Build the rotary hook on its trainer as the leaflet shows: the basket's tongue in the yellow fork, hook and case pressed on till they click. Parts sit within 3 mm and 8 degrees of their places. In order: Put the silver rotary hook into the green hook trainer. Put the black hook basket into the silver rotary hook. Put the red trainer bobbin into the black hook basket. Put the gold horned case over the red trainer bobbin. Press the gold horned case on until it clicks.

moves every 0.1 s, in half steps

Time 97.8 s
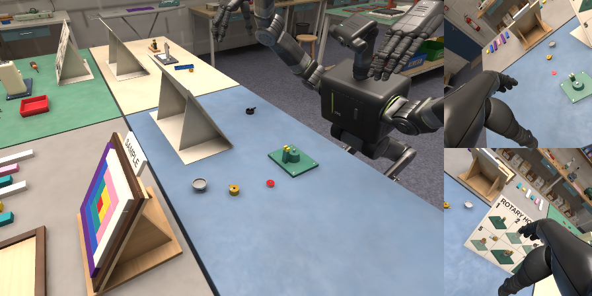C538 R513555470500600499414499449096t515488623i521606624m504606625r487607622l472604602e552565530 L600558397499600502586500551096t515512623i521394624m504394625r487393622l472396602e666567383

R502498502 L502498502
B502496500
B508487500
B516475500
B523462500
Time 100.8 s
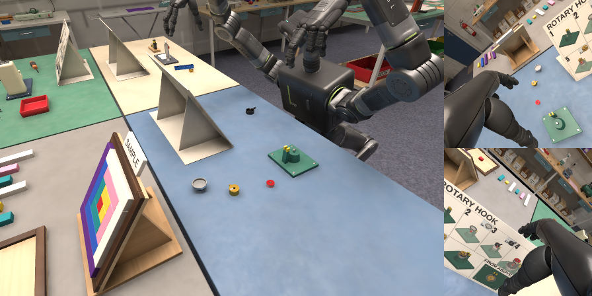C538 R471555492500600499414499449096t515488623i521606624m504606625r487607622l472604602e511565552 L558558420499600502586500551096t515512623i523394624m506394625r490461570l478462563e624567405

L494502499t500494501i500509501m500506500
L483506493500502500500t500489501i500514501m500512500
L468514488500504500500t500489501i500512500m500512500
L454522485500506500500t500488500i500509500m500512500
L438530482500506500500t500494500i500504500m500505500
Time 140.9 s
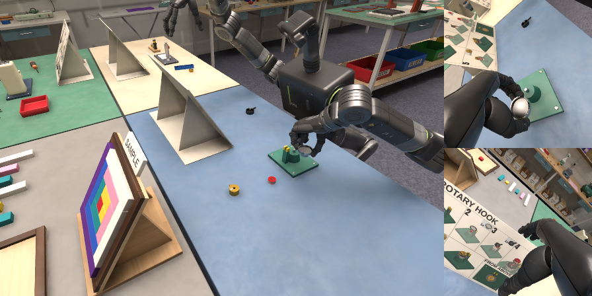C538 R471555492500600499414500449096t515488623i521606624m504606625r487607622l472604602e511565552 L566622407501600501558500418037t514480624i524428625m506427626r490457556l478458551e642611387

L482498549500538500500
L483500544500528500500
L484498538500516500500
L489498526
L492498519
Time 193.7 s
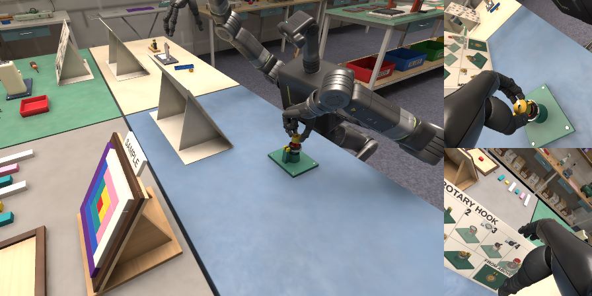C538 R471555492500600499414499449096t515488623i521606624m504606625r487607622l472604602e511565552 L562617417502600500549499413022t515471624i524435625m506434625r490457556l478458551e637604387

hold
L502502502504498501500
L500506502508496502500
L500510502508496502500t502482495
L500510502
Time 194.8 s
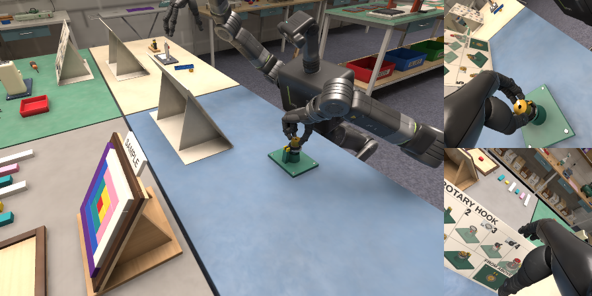C538 R471555492500600499414499449096t515488623i521606624m504606625r487607622l472604602e511565552 L561621417501600505550503414022t515472624i524435625m506434625r490457556l478458551e638607387

L500498502
L498498500
L498500500
Lt502481494m500509496
L501502504
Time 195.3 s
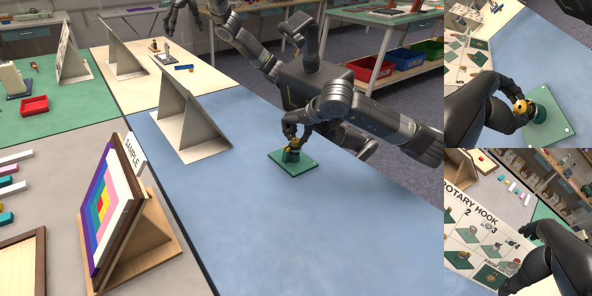C538 R471555492500600499414499449096t515488623i521606624m504606625r487607622l472604602e511565552 L561621416501600505550503414022t515472624i523435625m506434624r490457556l478458551e638607386

hold
L502502502
L500500502t502480494i499511497
L500502502
L501502504
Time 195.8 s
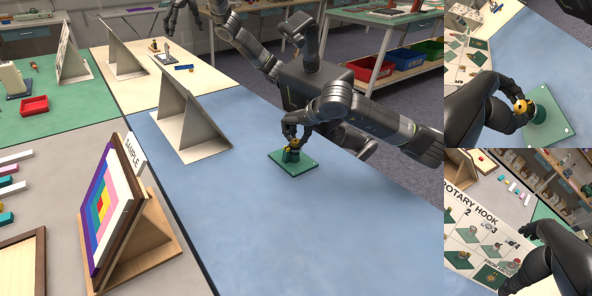C538 R471555492500600499414499449096t515488623i521606624m504606625r487607622l472604602e511565552 L561622417501600505550503414022t516472624i524435625m506434624r490457556l478458551e638607386

L502502502
L500502502
hold
L500502502t501481494i498509497m500508497
hold
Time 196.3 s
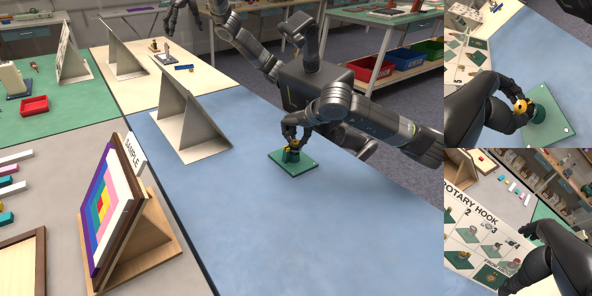C538 R471555492500600499414499449096t515488623i521606624m504606625r487607622l472604602e511565552 L561623417501600505550503414022t515472624i524435625m506434624r490457556l478458551e639607386

L501502504
hold
hold
hold
L502498502t500490498i499505499m500504499
Lt500499500i500501500m500501500
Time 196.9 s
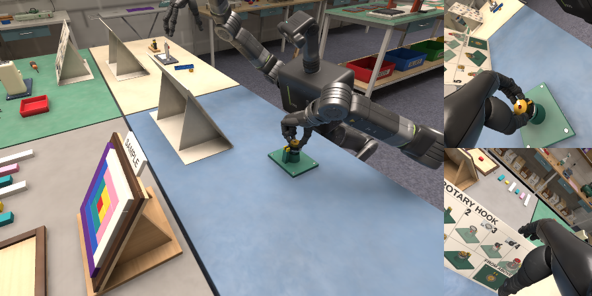C538 R471555492500600499414499449096t515488623i521606624m504606625r487607622l472604602e511565552 L561623417501600505551503414022t515472624i524435625m506435624r490457556l478458551e639608386

Lt500501500i500499500m500499500
L502498502t500499500
hold
Li500501500m500501500
Lt500498499
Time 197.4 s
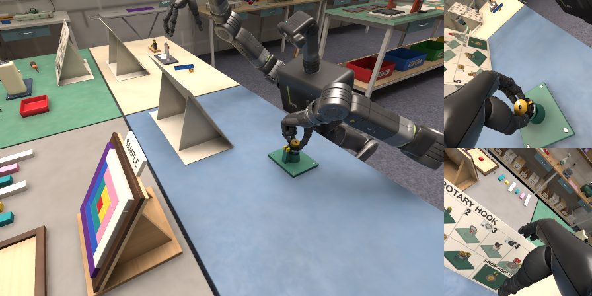C538 R471555492500600499414499449096t515488623i521606624m504606625r487607622l472604602e511565552 L561623417501600505550503414025t515474625i524434625m506433624r490457556l478458551e639608386

Lt500502499i500497500m500497500
L501496504m500496500
Lt500502499i500496499m500496500
Lt500502500i500499500r500500501l500500501
Lm500500501r500501502l500502504
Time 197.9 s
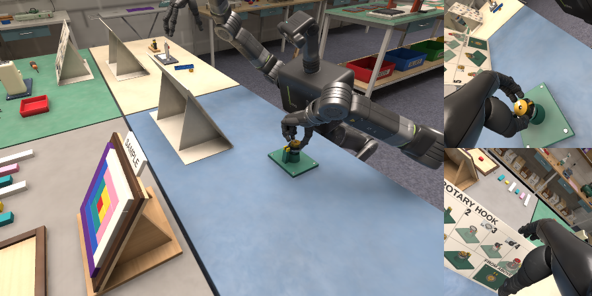C538 R471555492500600499414499449096t515488623i521606624m504606625r487607622l472604602e511565552 L561623417501600505551503414031t515476624i524430624m506429624r490457556l478458551e639608386

Li500500501r500502506l500501503
Lm500500501r500501504l501502505
Li500499500l500500503
Lr500500502l500500503
Ll500500502
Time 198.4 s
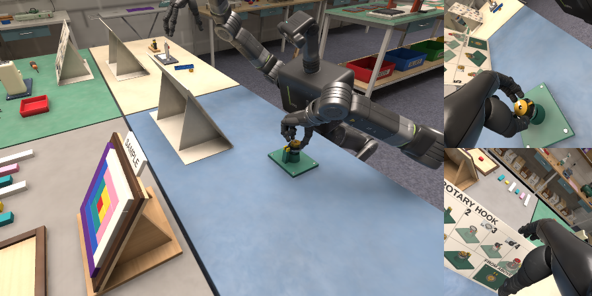C538 R471555492500600499414499449096t515488623i521606624m504606625r487607622l472604602e511565552 L561623417501600505550503414033t515477624i524429625m506429625r490459562l478460557e639608386

L500492502r500500502
L500486502r500500502
L499480504492500498500r500500502l501500501
L499478506487500495500r500500502
L499482506487500495500
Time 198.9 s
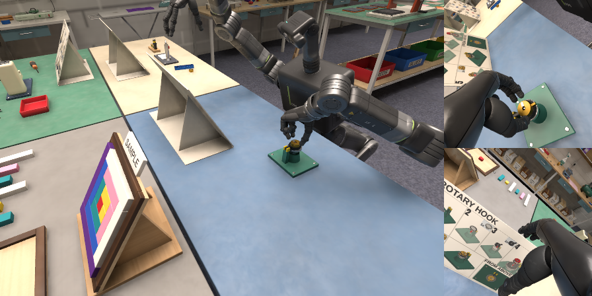C538 R471555492500600499414499449096t515488623i521606624m504606625r487607622l472604602e511565552 L561620417502600500550499414033t515477624i524429625m506429625r490459565l478460559e637606386

Lr500501501l500501501
hold
hold
Lt500497500i499503500m500505500
Lt500496500i499504500
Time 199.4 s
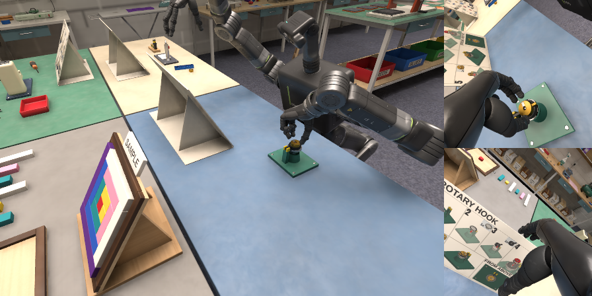C538 R471555492500600499414499449096t515488623i521606624m504606625r487607622l472604602e511565552 L561619417504600498551496414029t515476624i524431625m506432625r490460566l478461560e636605387

Lm500505500
Lt500497500i500504500m500505500
Lt500497500i500504500m500505500
Lm500505500
Lt500497501i500504501m500505500
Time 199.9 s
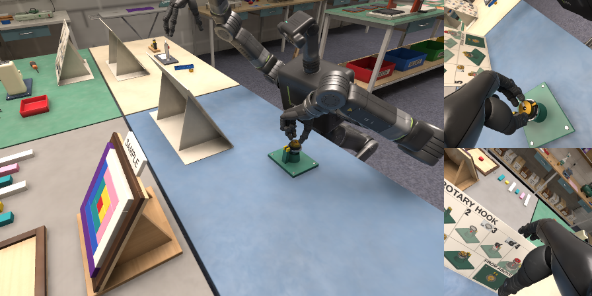C538 R471555492500600499414499449096t515488623i521606624m504606625r487607622l472604602e511565552 L561619417504600498551496414018t515471624i523437625m506440625r490460566l478461560e636605387

Lt500497501i500504501m500505500
Lt500496500i500505500m500505500
Lt500494500i500507500m500505500
Lt500494500i500507500m500505500
Lt499495500i500507500m500505500
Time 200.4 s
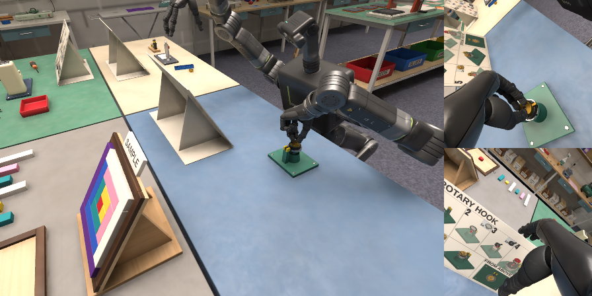C538 R471555492500600499414499449096t515488623i521606624m504606625r487607622l472604602e511565552 L561619417504600498551496414003t516464625i524445626m506447626r490460566l478461560e636605387

Lt499494500i500506499
Lt500494500
hold
Lt501492497i499504499m500504498l501500499
Lt502483493i498508497m499508495r500500498l501499498
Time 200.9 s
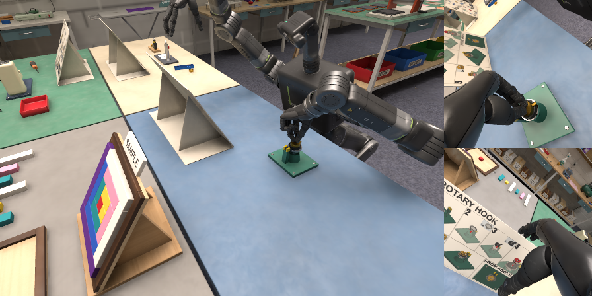C538 R471555492500600499414499449096t515488623i521606624m504606625r487607622l472604602e511565552 L561619417504600498551496414000t515458624i524450626m506450626r490460566l479461559e636605387

Lt501486494i498507497m499506496r500500497l501499497
Lt501492497i499504498m500503498r500500497
Lt500498499i499501499m501501499r500500497l501500497
Lr500500497
L501500504m500501499r500500497l500500498
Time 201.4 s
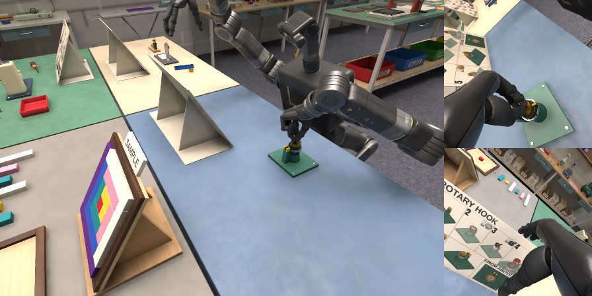C538 R471555492500600499414499449096t515488623i521606624m504606625r487607622l472604602e511565552 L561619417504600498551496414000t515458624i524450625m506450625r490460561l479460555e636605387

L501504504r500499498l500499499
L502504502
L500504502r500499500
L502502502
L502502502
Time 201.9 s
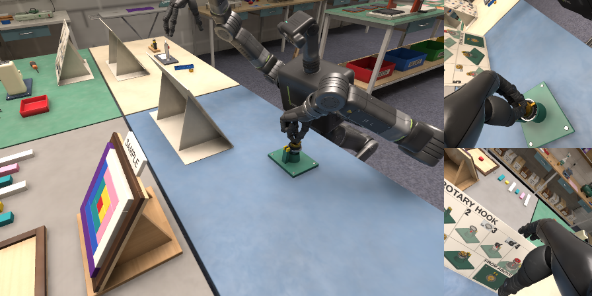C538 R471555492500600499414499449096t515488623i521606624m504606625r487607622l472604602e511565552 L561621417504600498551496414000t515458624i523450625m506450625r490459560l479459554e636605386

hold
L500502502
L500502502
L500504502e504498501
Le502498500
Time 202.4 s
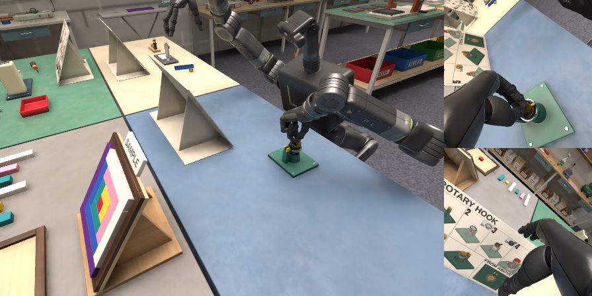C538 R471555492500600499414499449096t515488623i521606624m504606625r487607622l472604602e511565552 L561621417504600498551496414000t515458624i523450625m506450625r490459560l479459554e636605387

L502506500
Lt502482493i498508497m499509496r500500501l500501501
Lt505468483i496515493m498515491r500499500l500501500
L502508500t506462476i494519490m498519488r500499498l500500498
hold
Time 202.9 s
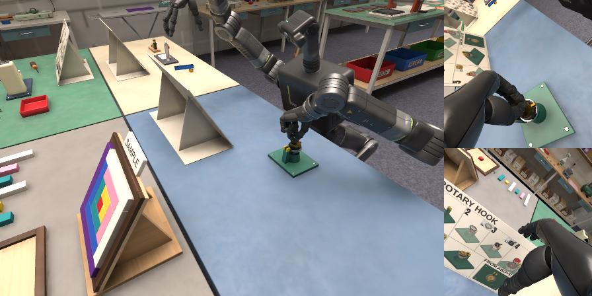C538 R471555493500600499414500449096t515488623i521606624m504606625r487607622l472604602e511565552 L561621417503600498551497414000t515454622i524451625m506452624r490458559l478460554e637605387

L502510498t506465478m498517489r500499497
Ll500499498
R502498500 L502498500500500500500t506467479i494517491r499499498
R502498500 Ll500499499
Lt505472483i495515492m499514491
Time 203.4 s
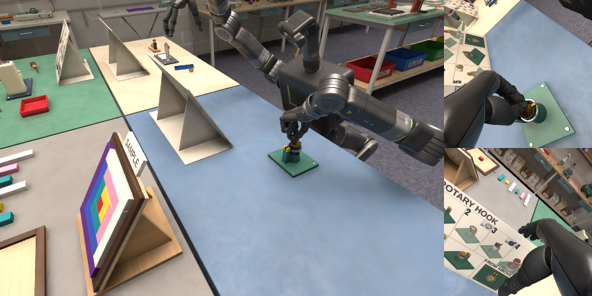C538 R471555492500600499414500449096t515488623i521606624m504606625r487607622l472604602e511565552 L561621417503600498551497414000t515453622i523451625m506453624r490457556l478459551e636605387

Lt505468478i495518490m498515489
Lm498515490
Lt505469478i496518490m497515490
Lt504470479i497518491m496514491
L502494500498500500500t502478486i499510496m497506496
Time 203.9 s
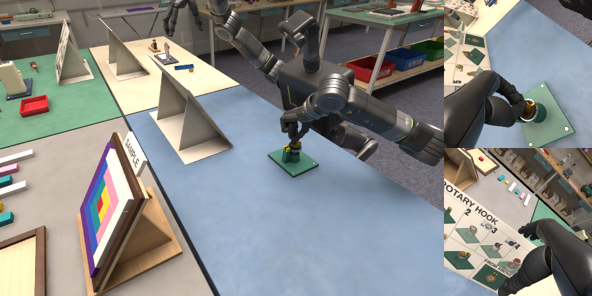C538 R471555492500600499414499449096t515488623i521606624m504606625r487607622l472604602e511564552 L561621417503600498551497414000t516454621i522450625m507453623r490457556l478458551e637605387

L502488500t498512502i505481504m498482505r500500503l500501501
L502476500t498546504i506453502m499449507r501503506l500501505
L502466502t496562502i503449499m499445505r500502505l501502507
L502456502502502502500t500547499i501463495m501460498
L502448498t501524496i497483496m501482496r500500502l501501504
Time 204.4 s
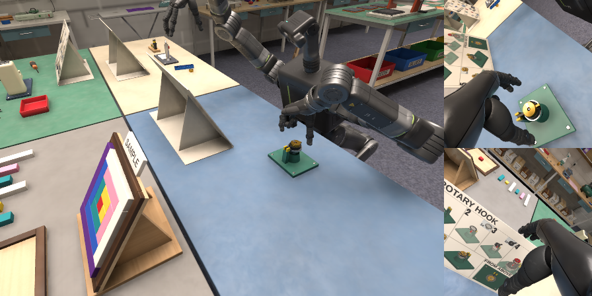C538 R471555492500600499414499449096t515488623i521606624m504606625r487607622l472604602e511564552 L561614416503600498550497413096t513509623i529397625m503396628r490459562l479461558e635603387

L504442493502500500500t502508498m502493497r500500502
L506440489i497499499m502498498r500500502
L509440487502500500500t501500500i498500500m501500499r500500502
L509442485r500500502e491476506
L509448484
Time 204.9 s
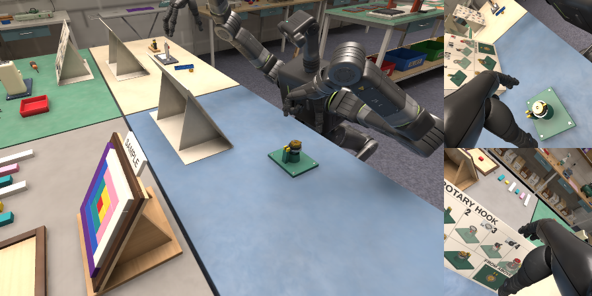C538 R471555492500600499414499449096t515488623i521606624m504606625r487607622l472604602e511564552 L563600413502600500550499413096t515514622i524395625m505392626r490459565l479461560e631598388

L507456485500500500500m501501499
L505468487t500499501
L504476491i499500500
L503484495500500500500
L502490498
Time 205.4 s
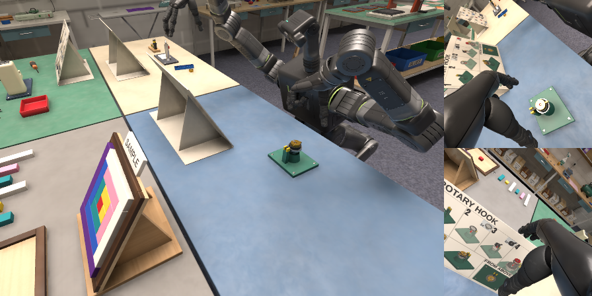C538 R471555492500600499414500449096t515488623i521606624m504606625r487607622l472604602e511564552 L564594410502600500550499413096t515513623i524395624m506393625r490459566l479461560e629595389

hold
hold
hold
hold
hold
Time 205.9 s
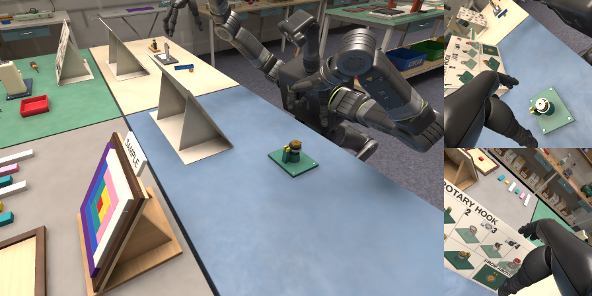C538 R471555492500600499414499449096t515488623i521606624m504606625r487607622l472604602e511564552 L564594410502600500550499413096t515513623i523395624m506393625r490459566l479461560e629595389

L499498504
hold
